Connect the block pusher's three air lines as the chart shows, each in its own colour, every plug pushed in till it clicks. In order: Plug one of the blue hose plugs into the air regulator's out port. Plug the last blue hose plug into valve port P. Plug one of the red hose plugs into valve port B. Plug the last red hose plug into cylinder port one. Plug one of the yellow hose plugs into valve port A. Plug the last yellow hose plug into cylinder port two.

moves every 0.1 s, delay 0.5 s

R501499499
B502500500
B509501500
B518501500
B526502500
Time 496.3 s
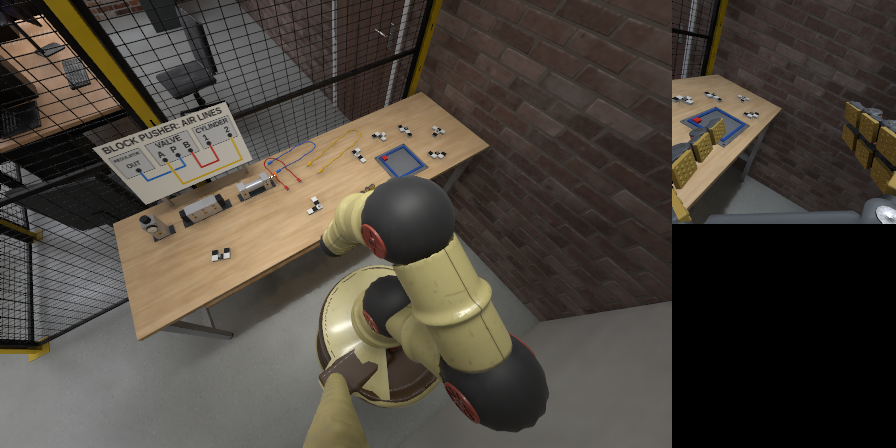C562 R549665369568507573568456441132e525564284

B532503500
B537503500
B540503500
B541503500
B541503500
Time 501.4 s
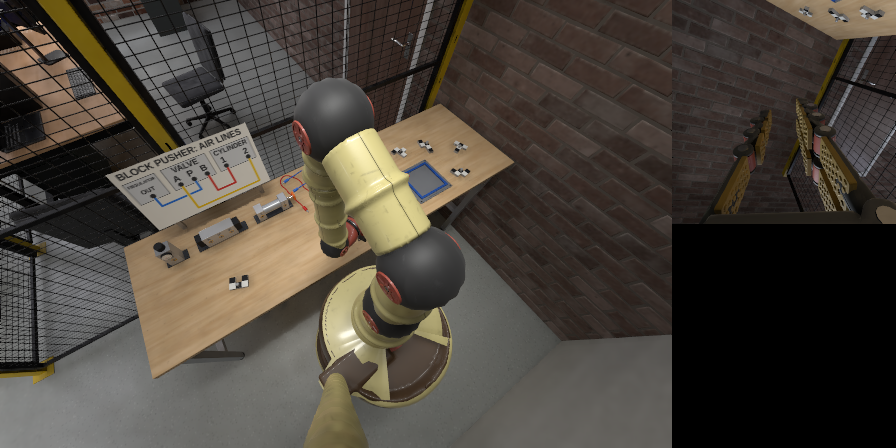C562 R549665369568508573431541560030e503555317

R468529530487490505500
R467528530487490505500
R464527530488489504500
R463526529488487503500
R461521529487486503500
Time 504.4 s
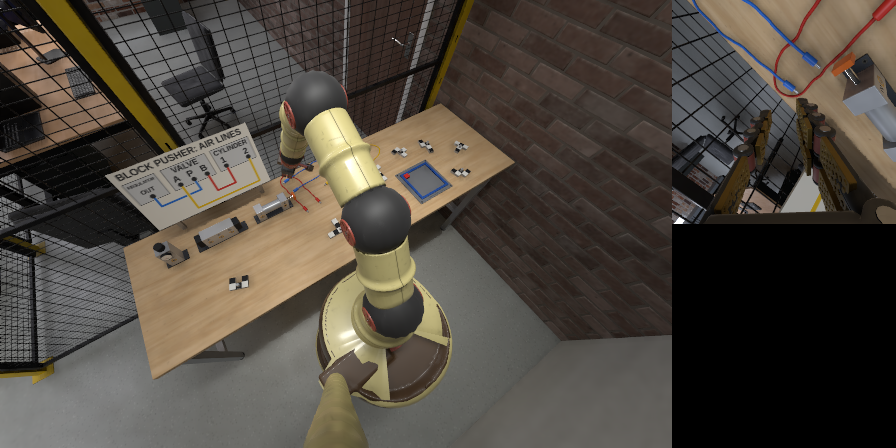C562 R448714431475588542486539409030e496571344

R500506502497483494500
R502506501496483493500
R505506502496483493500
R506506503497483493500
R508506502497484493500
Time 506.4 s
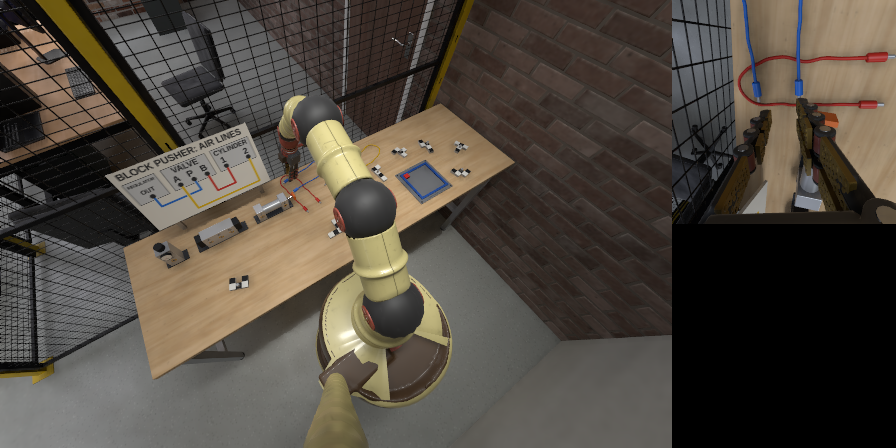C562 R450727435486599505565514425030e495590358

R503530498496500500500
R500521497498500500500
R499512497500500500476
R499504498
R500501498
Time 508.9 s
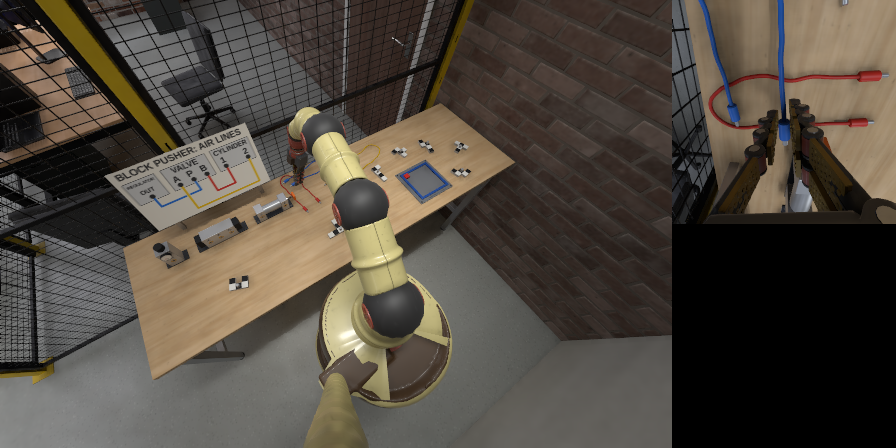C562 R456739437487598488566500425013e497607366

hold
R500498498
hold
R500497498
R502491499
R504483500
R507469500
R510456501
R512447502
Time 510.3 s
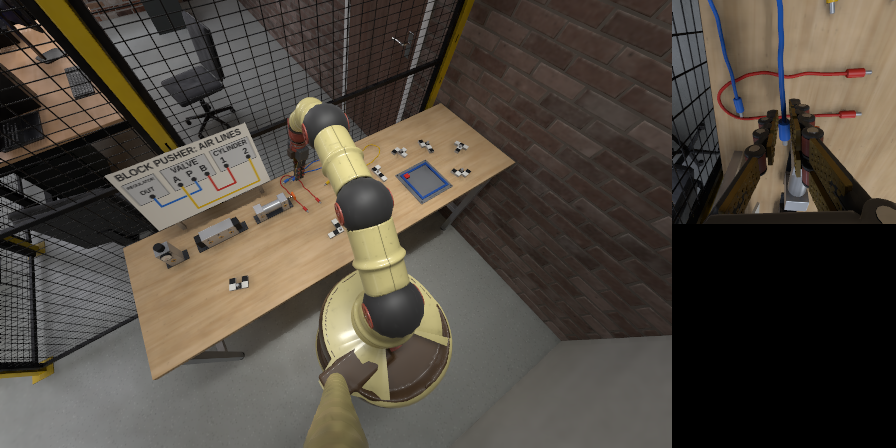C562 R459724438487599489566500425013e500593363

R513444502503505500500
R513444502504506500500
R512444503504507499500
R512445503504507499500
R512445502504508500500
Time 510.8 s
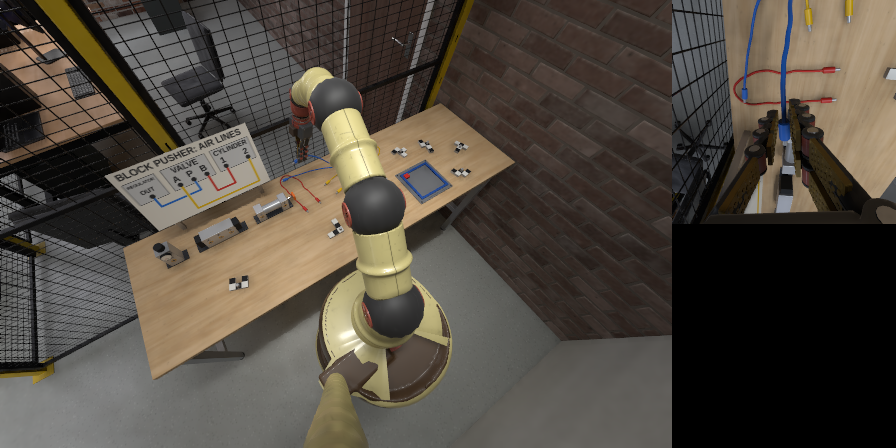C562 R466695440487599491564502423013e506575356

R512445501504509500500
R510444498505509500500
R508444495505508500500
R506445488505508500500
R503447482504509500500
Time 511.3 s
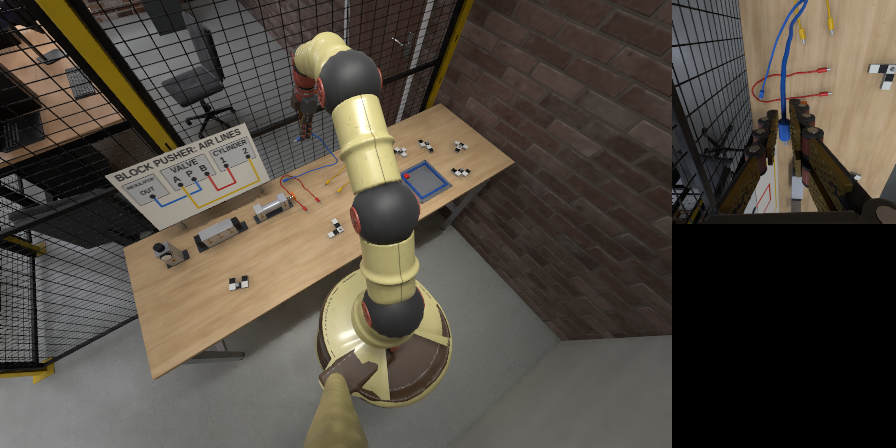C562 R472665442486599501554508416013e512559346

R497450474503509501500
R492456466503508501500
R487465459502508502500
R483473454501508502500
R481481451500508502500
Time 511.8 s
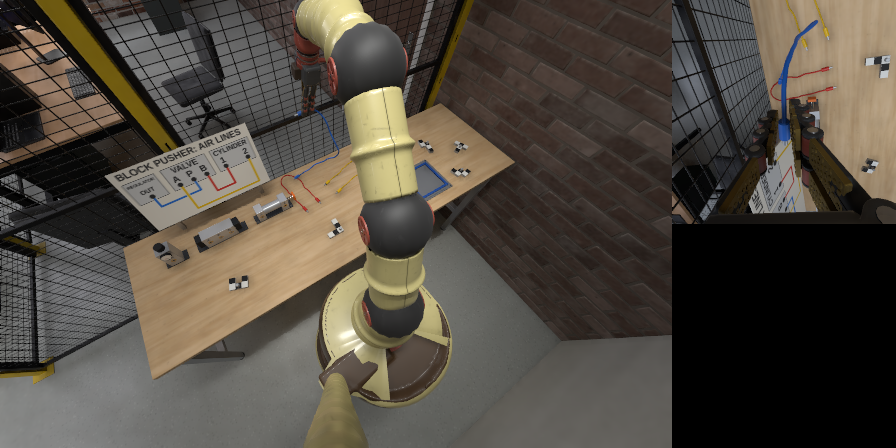C562 R477636440486598512539517410013e516545330

R479488450499508503500
R478493449498507503500
R478496449497507503500
R477498450497508504500
R477499450496508504500
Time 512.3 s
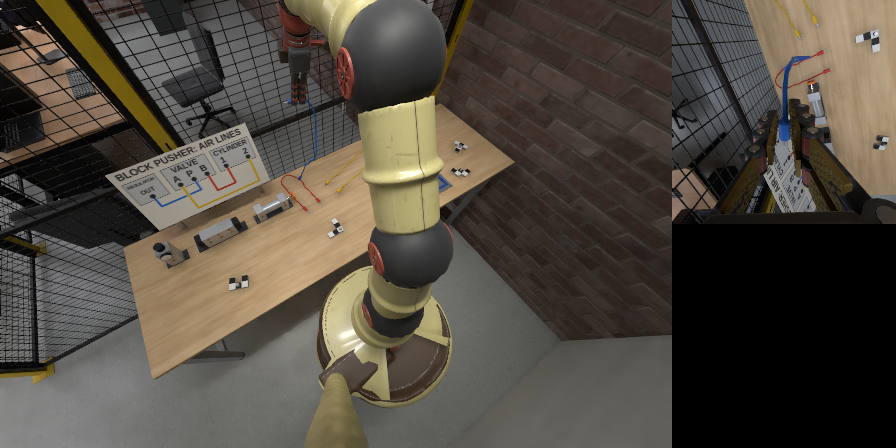C562 R471617421486597520524523406013e519532308

R478498449496507503500
R478498449496507503500
R478498450495507504500
R478498450495507504500
R478498450495507503500
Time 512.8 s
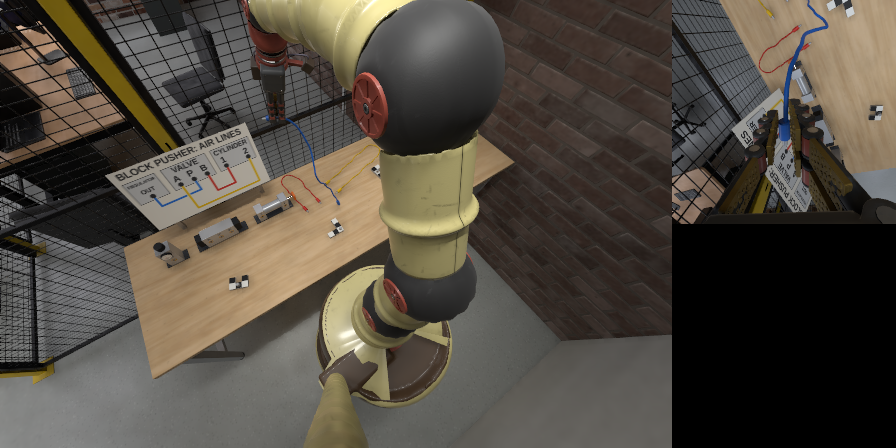C562 R458615394483597520508521403013e523527290

R478499450495508503500
R478499450495508503500
R478498449495507504500
R478499449495507504500
R478500450494507503500
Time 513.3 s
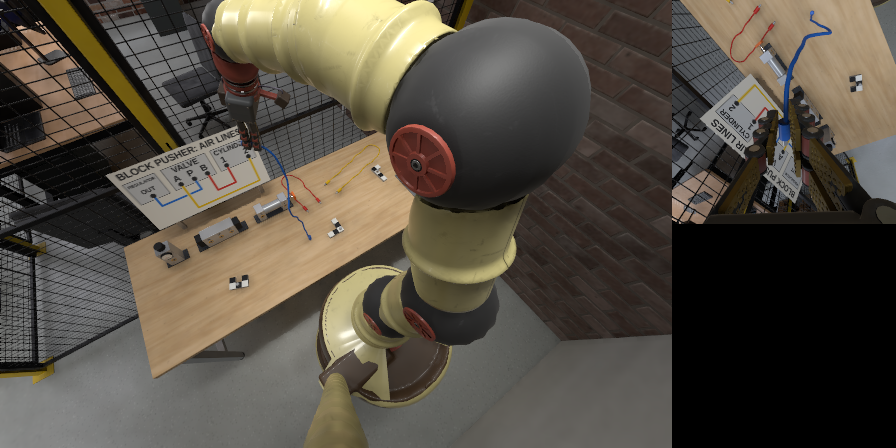C562 R446615367480597516493515401013e528526278

R477502450494507503500
R477504450494507503500
R477508450494507503500
R477511451495507503500
R478515452495507502500
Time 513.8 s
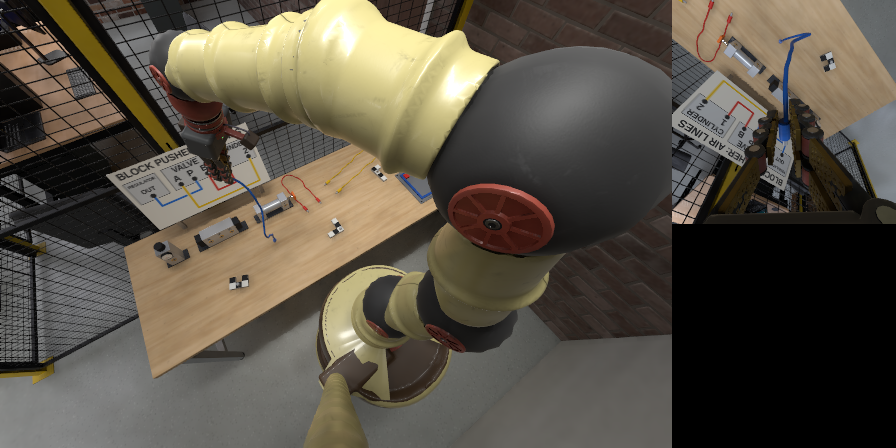C562 R433615340477597513477508403013e533525272

R478519454494507502500
R478524457494507502500
R479529459494508502500
R481534463495508502500
R482539467495507502500
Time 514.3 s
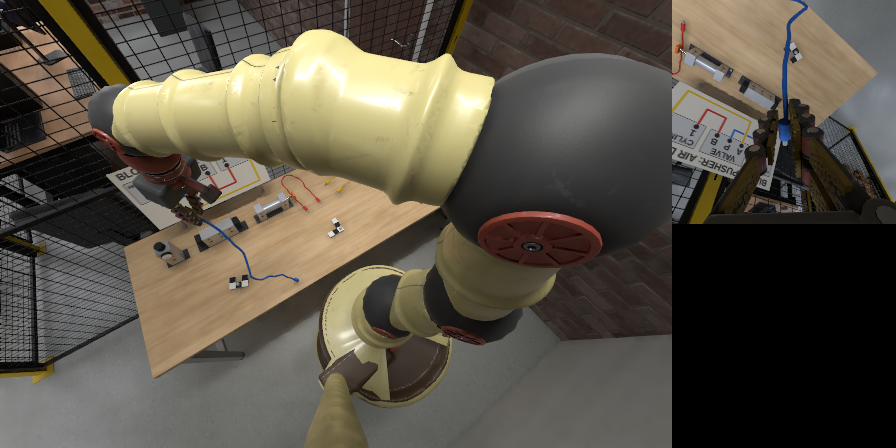C562 R420619314475596509463499407013e532526272

R482542473496507502500
R481546478496508501500
R478547485496508501500
R476547490497507501500
R474546496498507501500
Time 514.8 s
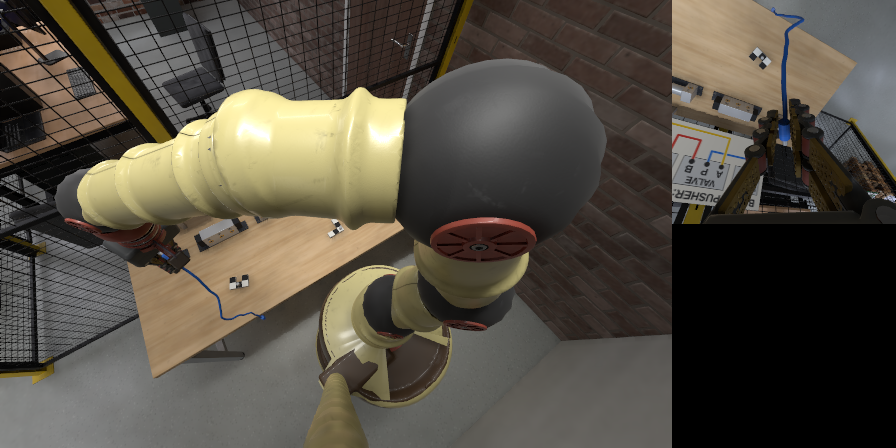C562 R409635292474596505450491414013e521528274

R473546501498508501500
R472545506498508500500
R471544510498508500500
R470542513499508501500
R470542516499508501500
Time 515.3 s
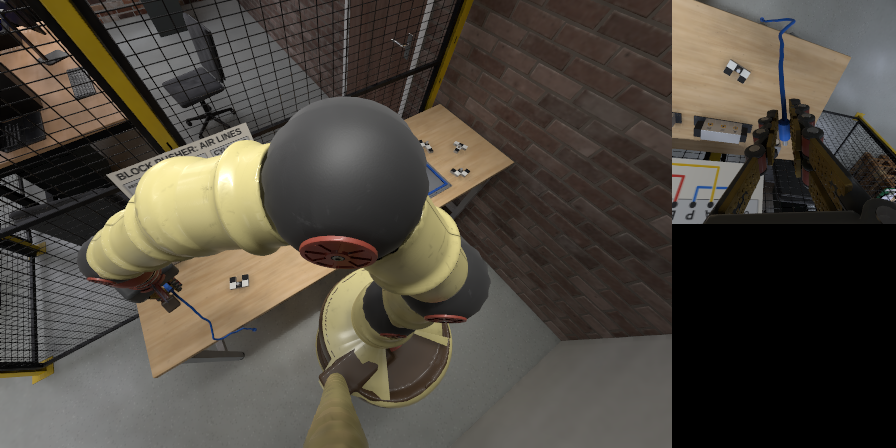C562 R397661283474597503438486423013e499535274

R470540519499508501500
R470539521499508500500
R469539521500508501500
R469539522500507501500
R469538522500506501500
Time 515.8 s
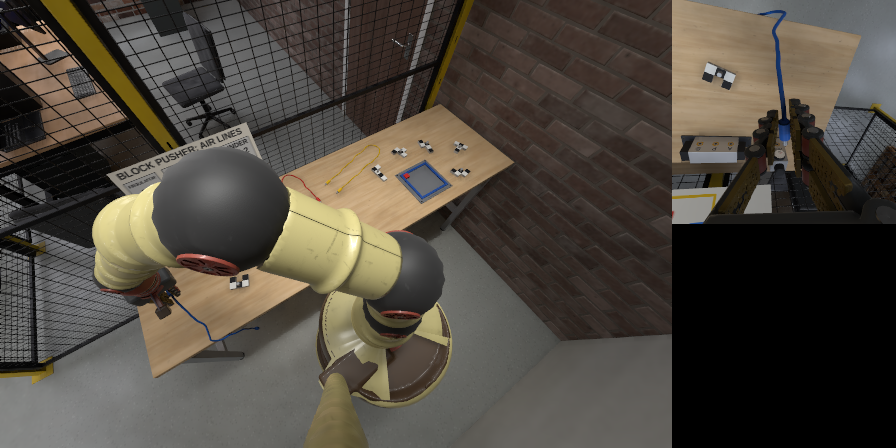C562 R381685287476597504427485433013e475550278

R469538522500505501500
R470539523500504501500
R471539524
R473539526500501501500
R476538527
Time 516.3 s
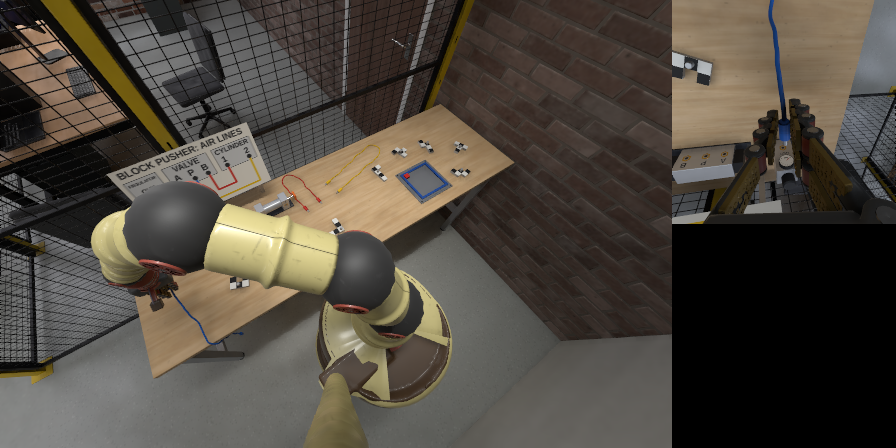C562 R364707298478597506418485445013e455569284

R481535527
R486530525
R491522520
R494514515
R497508509
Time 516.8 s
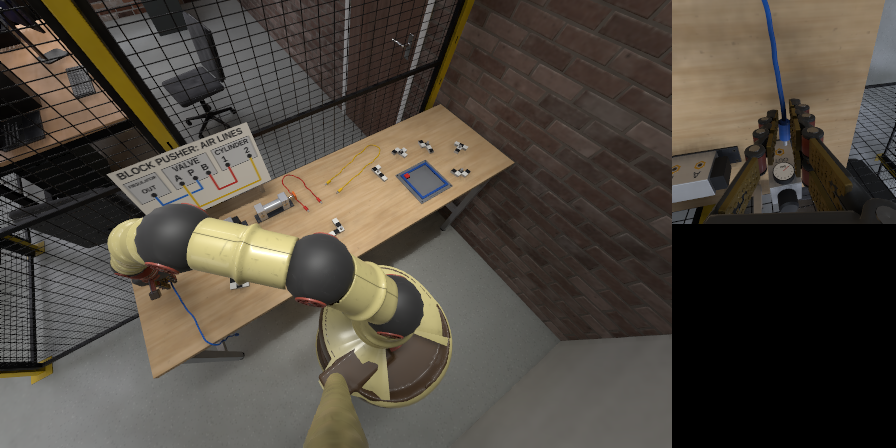C562 R348728310479598506415485449013e440593291

R499505505
hold
R500498501
hold
hold
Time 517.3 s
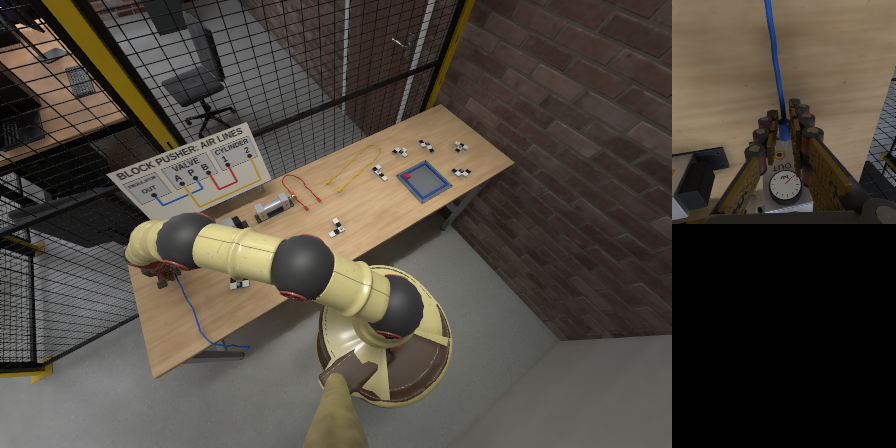C562 R341741321478597506415484449013e436607296

hold
hold
R502498501
R502498502
hold
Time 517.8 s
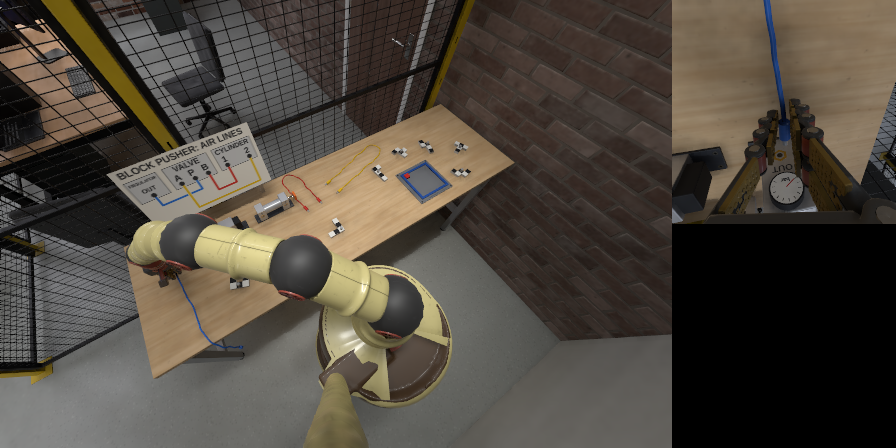C562 R340743322478597506415484449013e436608297

hold
hold
hold
R502498504501500501500
R503498509501499501500
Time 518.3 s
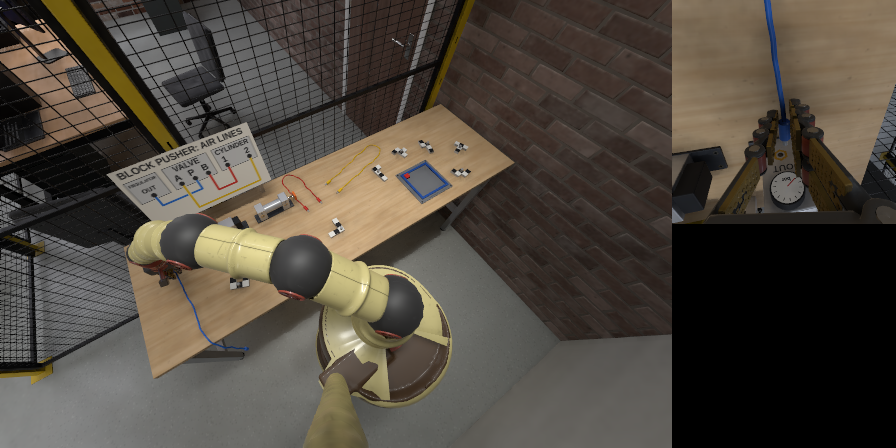C562 R341743322478597506415484449013e436608297

R502498510
R499497508
R498498505
R499499503
R500500503
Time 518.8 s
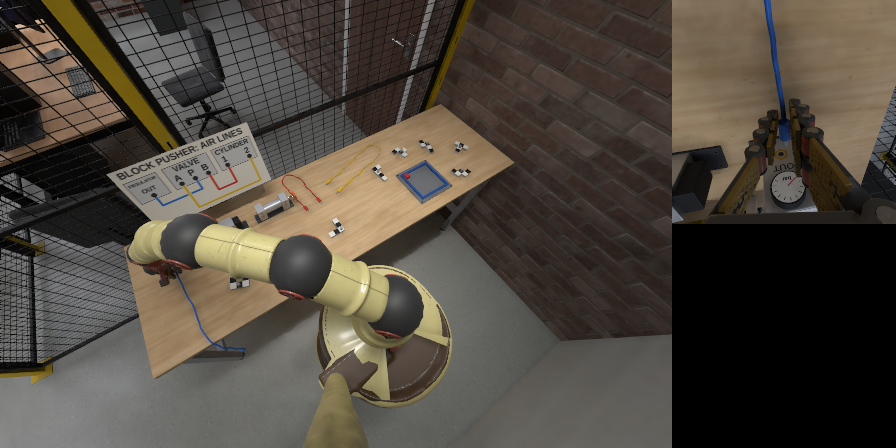C562 R341743323477597507416484449013e436608298

R500499503
R499498504
R499497504
hold
hold
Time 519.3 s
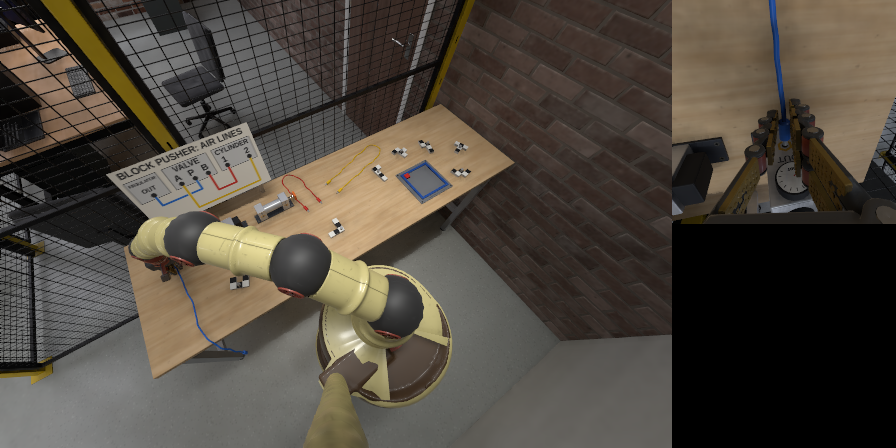C562 R340743327477597507416484448013e436610300

hold
R499496505
R497496508
R495495510
R495496510
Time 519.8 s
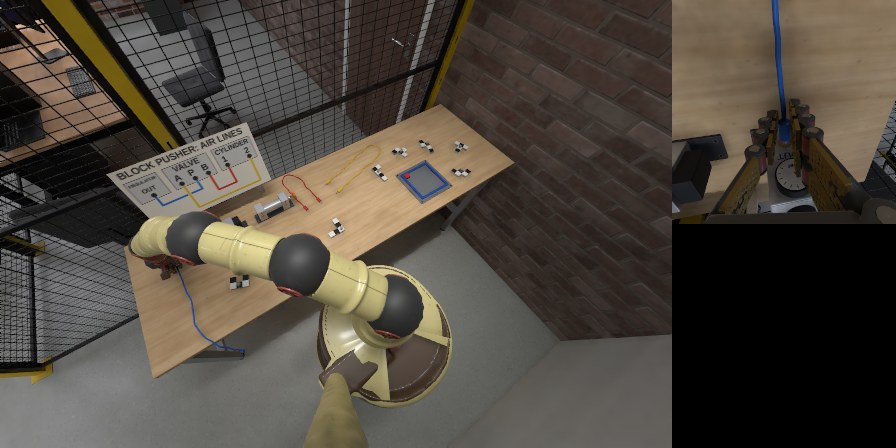C562 R339743328477597507416484448013e435611301

R495496510
hold
R499497503
R501497500
R502497498
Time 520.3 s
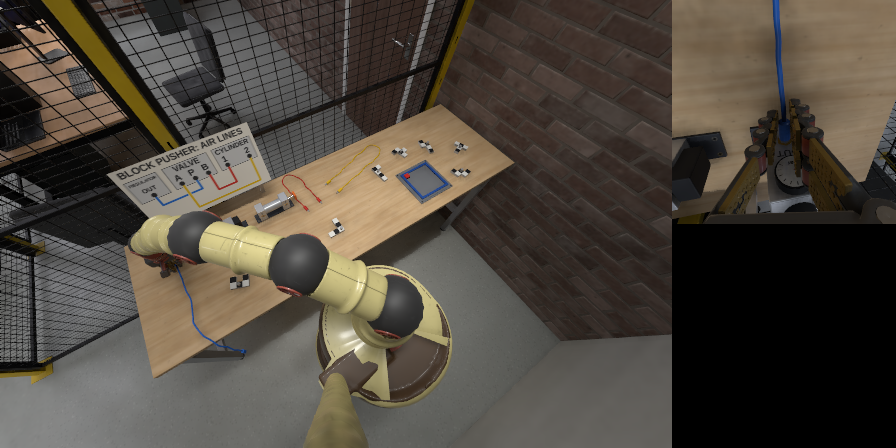C562 R338743330478597506416484448013e435614303

R503497498
R503497498
hold
hold
hold
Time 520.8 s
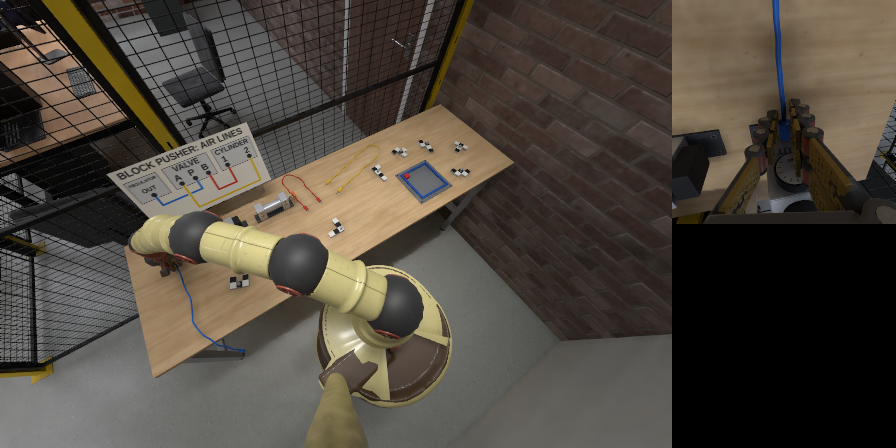C562 R337744330477597507416484448013e435613302

hold
hold
hold
R503496498500500500514
R502497499500500499509
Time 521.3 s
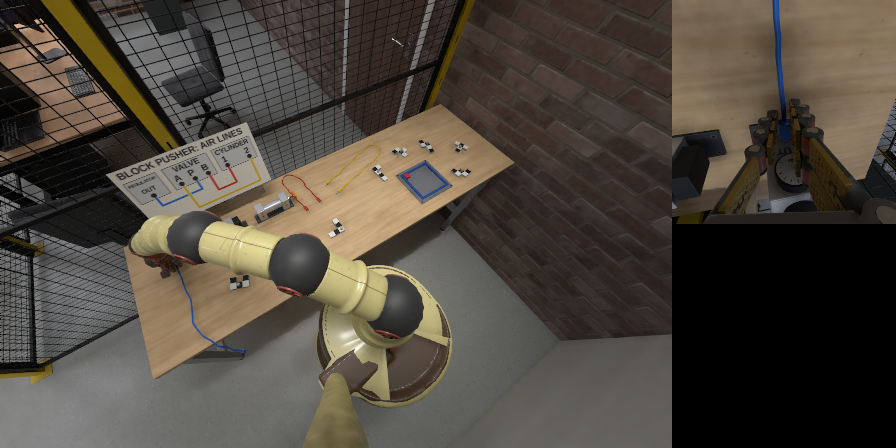C562 R338744329477597507416484448013e436612301

R502497500
hold
hold
R501498501
R501497500
R503491498
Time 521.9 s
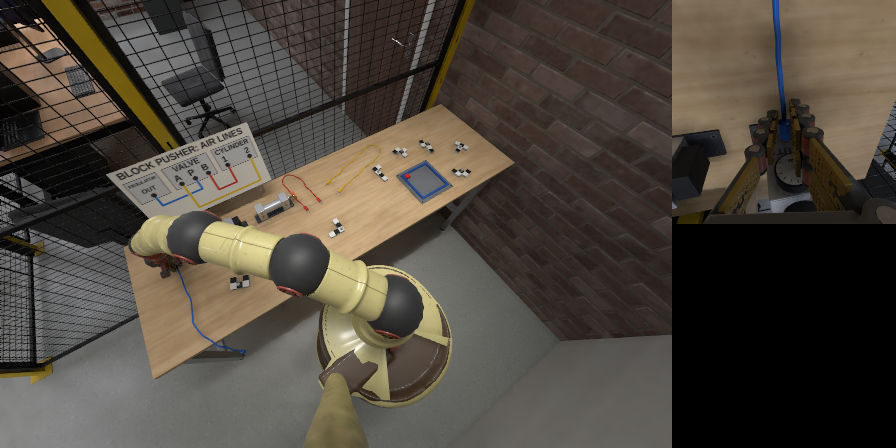C562 R338744330478597507416485448013e436612301

R505484495
R507474491
R510467486500499501500
R515464477502496504500
R521468468503493507508
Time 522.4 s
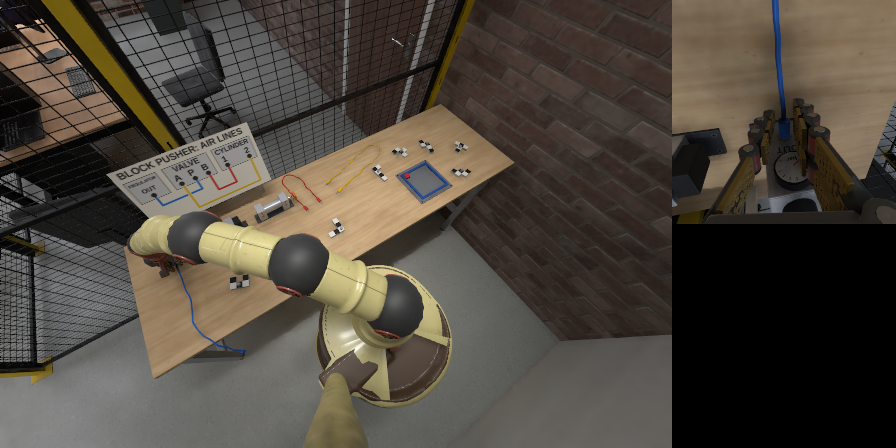C562 R338743330478597507416485448022e436611301

R526481460504491508500
R529494457503490507500
R530503455502489504500
R529504456502489500500
R530505456501489498500
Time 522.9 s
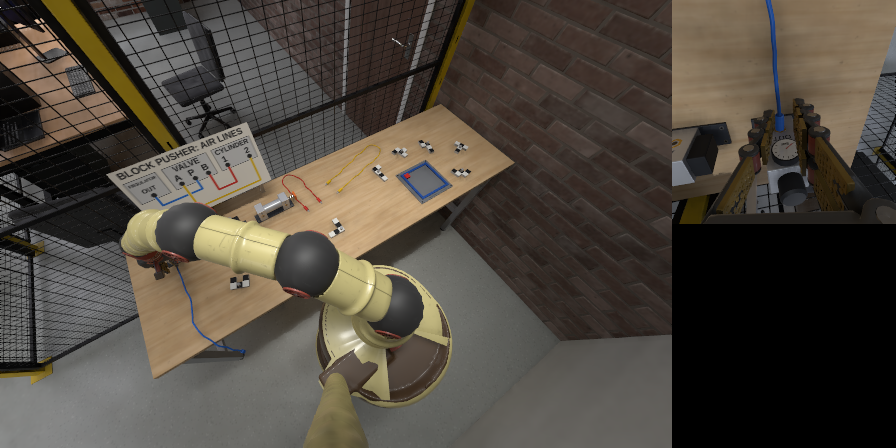C562 R343729321473596508419482445022e443591294

R531504455501490498500
R532503455501490496500
R531503456500489493500
R528503459500490488500
R525504463500492485500
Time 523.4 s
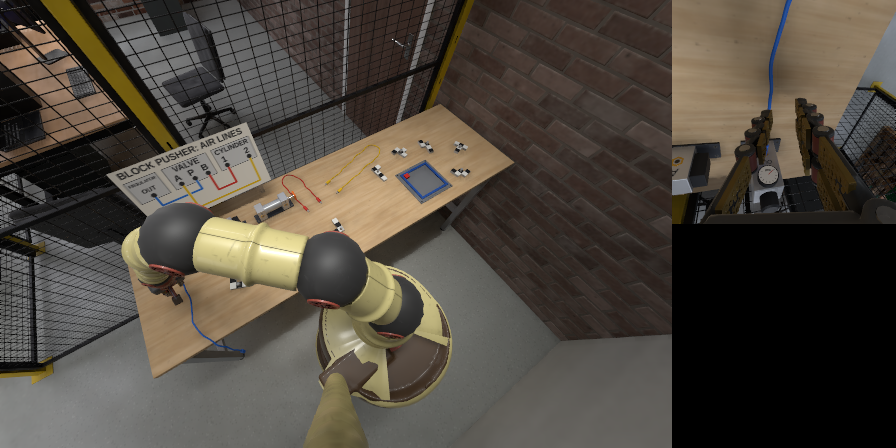C562 R357727299463593507433479429030e450580283

R523503466499493485500
R522502468499494488500
R518501476499496493500
R512499485499498497500
R507498492
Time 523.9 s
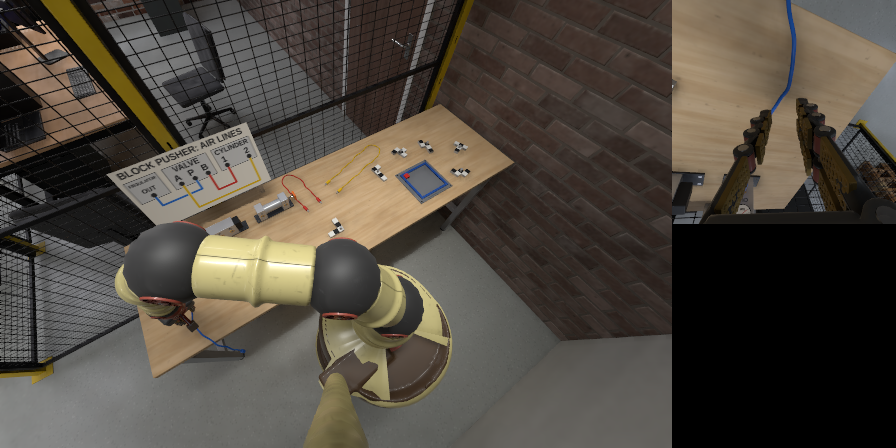C562 R373730276475597502445488417030e451577273

R503498496500500499500
R502499499
hold
hold
hold
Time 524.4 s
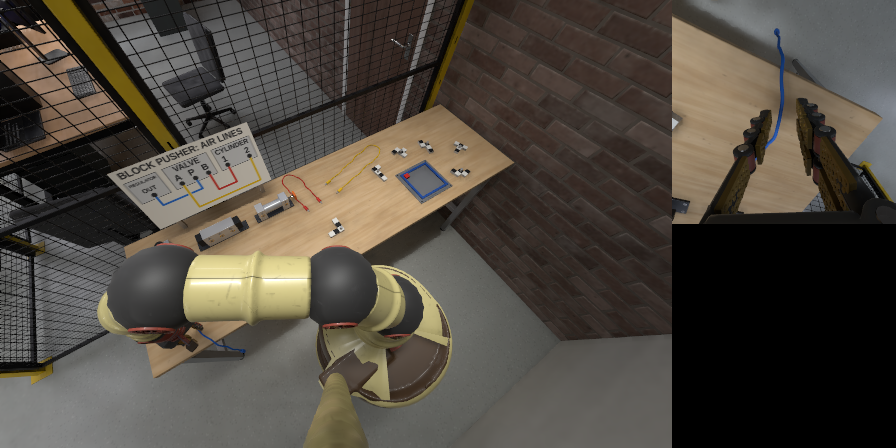C562 R382731264489599500451495413030e451576267

R501502500
R501509501499501500500
R500519501499503500500
R499526502499504501500
R500528502499504501500
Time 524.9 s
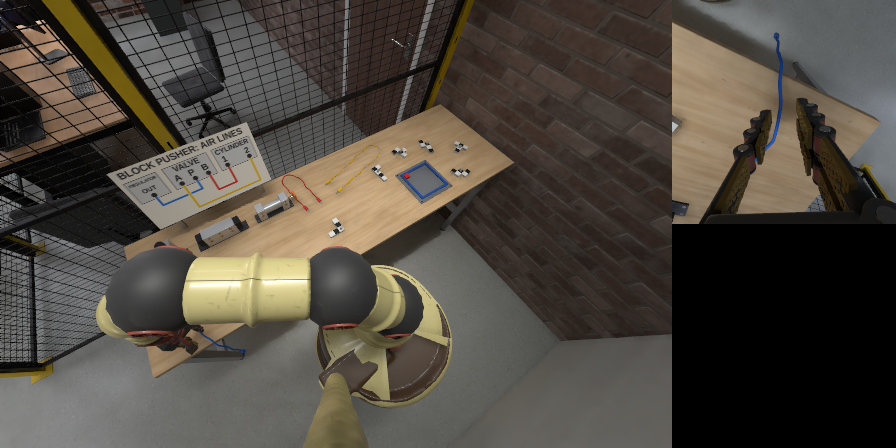C562 R382732263490600500451495413030e451577267

R500524502500503500500
R502516501500502500500
R501508500500501501470
R502503500
R502501500
